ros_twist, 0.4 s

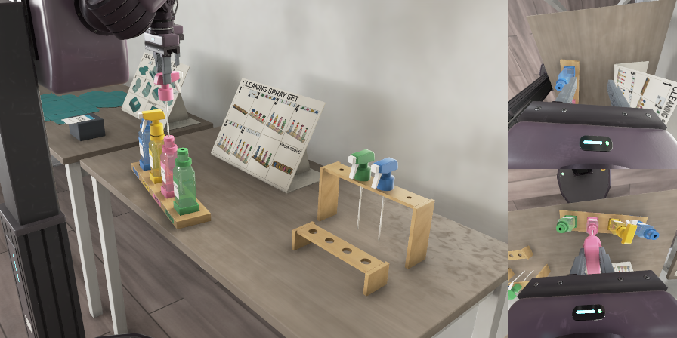R 294 41 371, 0 0 -100, 3 100 0, 23. L 476 348 344, 0 0 -100, 98 -19 0, 58. Base. Camera -350 -1149 679, 57 72 -40, 78 -63 0

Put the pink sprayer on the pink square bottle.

right_twist: {linear: {x: 0.002, y: 0.001, z: -0.192}, angular: {x: 0.01, y: 0.00, z: 0.02}}
right_gripper: {position: 0.000}
left_twist: {linear: {x: 0.000, y: 0.000, z: 0.000}, angular: {x: 0.00, y: 0.00, z: 0.00}}
left_gripper: {position: 0.058}
cmd_vel: {linear: {x: 0.000, y: 0.000}, angular: {z: 0.000}}
